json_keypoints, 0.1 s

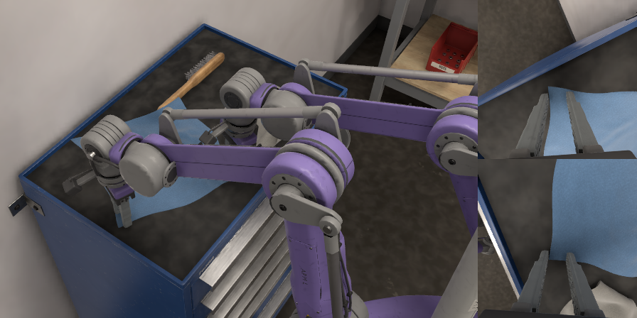R 396 260 978, 1 6 -100, 91 40 3, 28. L 314 508 979, 3 2 -100, 91 40 4, 28. Camera -391 416 1974, 63 -13 -77, -18 -98 2
{"right": {"points": [395.1, 253.1, 1098.2, 374.1, 250.7, 977.6, 418.1, 270.2, 979.2]}, "left": {"points": [309.9, 505.6, 1098.7, 335.7, 517.3, 979.6, 291.6, 497.9, 977.9]}}

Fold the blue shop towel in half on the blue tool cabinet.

{"right": {"points": [395.1, 253.1, 1090.2, 374.1, 250.7, 969.7, 418.1, 270.2, 971.2]}, "left": {"points": [309.8, 505.6, 1090.7, 335.7, 517.3, 971.6, 291.6, 497.9, 969.9]}}
